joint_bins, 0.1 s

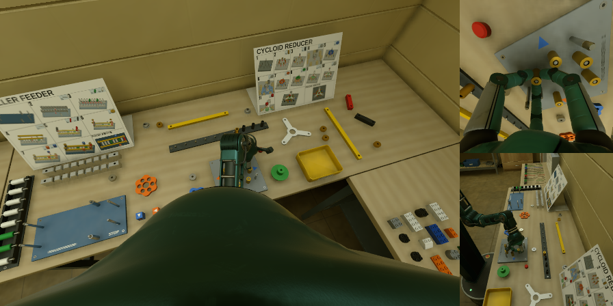R joints 7 6 105 -23 -78 -145, 457 -88 44, 0 0 -100, -73 69 0, 15, tips 0 -15 152, 13 8 153, -15 9 152. Torso joints 716. Base. Camera 95 -5 792, 48 -4 -88, -8 -100 0

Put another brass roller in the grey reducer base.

128 128 128 128 128 128 35 128 127 128 129 129 128 127 129 128 128 128 128 128
